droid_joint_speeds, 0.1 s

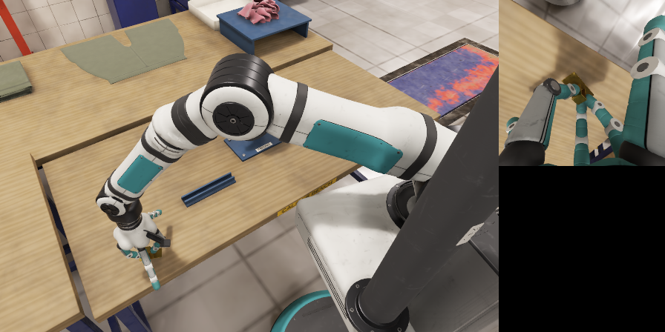R joints -62 66 75 0 39 -18, 351 556 61, 0 0 -100, 17 99 0, 10, tips 0 -20 145, 112 -37 130, 6 7 147, -6 7 147, -113 -37 129. Torso joints 805. Base. Camera -167 412 892, 64 -20 -74, -32 -95 -2

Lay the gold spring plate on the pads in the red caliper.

[0.01, -0.10, 0.06, 0.00, 0.04, -0.01, 1.00, 0.000, 0.000, 0.000, 0.000, 0.000, 0.000, 0.000, 0.000, 0.000, 0.000, 0.000, 0.000, 0.000, 0.000, 0.000, 0.000, 0.000, 0.000, 0.00]
